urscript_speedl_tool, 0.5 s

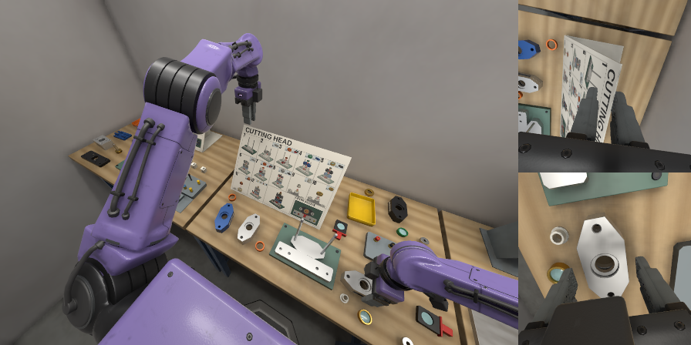R 326 601 102, 0 100 0, 45 0 89, 76. L -36 342 593, 0 100 0, 48 0 88, 20. Base. Camera 651, 0 73 68, 100 0 0

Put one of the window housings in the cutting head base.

speedl(in_tool([-0.001, 0.000, 0.019, 0.00, 0.00, 0.00]), a=5) # right
rq_move(49) # right
speedl(in_tool([0.000, 0.000, 0.000, 0.00, 0.00, 0.00]), a=5) # left
rq_move(200) # left
set_base([0.000, 0.000, 0.000])
